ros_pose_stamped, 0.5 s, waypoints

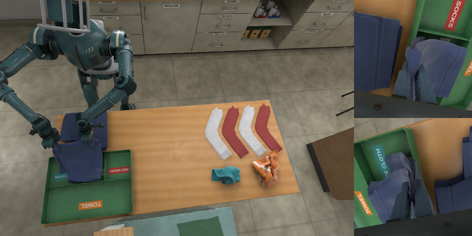R 599 -146 137, 34 3 -94, -93 -10 -34, 8. L 572 55 143, 34 4 -94, 93 10 35, 9. Base. Camera 889 461 1323, -38 8 -92, 2 100 8
right_pose: {position: {x: 0.5988, y: -0.1462, z: 0.1367}, orientation: {x: -0.730, y: 0.660, z: -0.119, w: 0.127}}
right_gripper: {position: 0.0081}
left_pose: {position: {x: 0.5721, y: 0.0546, z: 0.1429}, orientation: {x: 0.659, y: 0.732, z: 0.131, w: 0.117}}
left_gripper: {position: 0.0086}
base: {forward: 0.0000, left: 0.0000, turn_left: 0.000}

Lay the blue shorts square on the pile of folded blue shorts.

right_pose: {position: {x: 0.5994, y: -0.1461, z: 0.1379}, orientation: {x: -0.730, y: 0.661, z: -0.119, w: 0.127}}
right_gripper: {position: 0.0052}
left_pose: {position: {x: 0.5721, y: 0.0553, z: 0.1432}, orientation: {x: 0.659, y: 0.733, z: 0.126, w: 0.111}}
left_gripper: {position: 0.0046}
base: {forward: -0.0536, left: -0.0053, turn_left: 0.000}
